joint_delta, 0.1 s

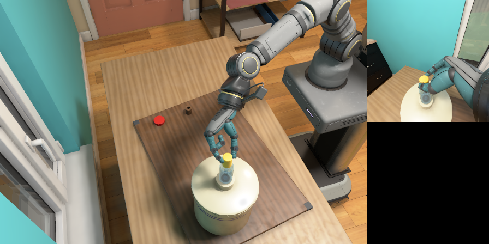R joints -22 31 0 71 44 32 6, 591 336 1103, -7 72 -69, 100 9 0, 10, tips 13 23 104, 13 52 105, 6 38 53. Torso joints 530. Base. Camera 770 701 1742, -14 -61 -78, -96 28 -5

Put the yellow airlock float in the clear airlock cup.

R510503514518517484477490t501511497i501490497m500500501
